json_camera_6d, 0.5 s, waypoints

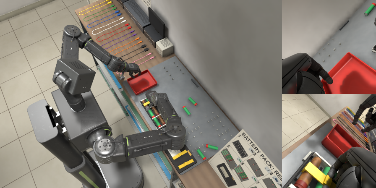R 56 48 1543, 5 49 87, -49 -75 45, 8, tips 14 22 90, 15 50 92, 6 36 62, -8 33 56, -18 33 50. L -29 -115 1564, 16 48 86, -91 41 -6, 12, tips 13 -22 105, 13 -57 106, 6 -37 62, -8 -34 55, -18 -33 50. Base. Camera 1370, -7 -52 -85
{"right": {"position": [0.056, 0.048, 1.543], "rotation": [-0.872, 0.447, -0.198, -0.486, -0.750, 0.449], "gripper": 0.008, "thumb": [0.014, 0.022, 0.090], "index": [0.015, 0.050, 0.092], "middle": [0.006, 0.036, 0.062], "ring": [-0.008, 0.033, 0.056], "little": [-0.018, 0.033, 0.050]}, "left": {"position": [-0.029, -0.115, 1.564], "rotation": [0.384, 0.774, -0.504, -0.909, 0.413, -0.058], "gripper": 0.012, "thumb": [0.013, -0.022, 0.105], "index": [0.013, -0.057, 0.106], "middle": [0.006, -0.037, 0.062], "ring": [-0.008, -0.034, 0.055], "little": [-0.018, -0.033, 0.050]}, "base": [0.000, 0.000, 0.000]}

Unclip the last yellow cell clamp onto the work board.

{"right": {"position": [0.056, 0.049, 1.543], "rotation": [-0.872, 0.447, -0.198, -0.486, -0.750, 0.449], "gripper": 0.000, "thumb": [0.016, 0.037, 0.084], "index": [0.018, 0.037, 0.084], "middle": [0.006, 0.036, 0.057], "ring": [-0.008, 0.033, 0.053], "little": [-0.017, 0.034, 0.046]}, "left": {"position": [-0.029, -0.115, 1.563], "rotation": [0.384, 0.774, -0.503, -0.909, 0.413, -0.058], "gripper": 0.012, "thumb": [0.012, -0.022, 0.105], "index": [0.013, -0.057, 0.106], "middle": [0.006, -0.037, 0.062], "ring": [-0.008, -0.034, 0.055], "little": [-0.018, -0.033, 0.050]}, "base": [0.000, 0.000, 0.000]}
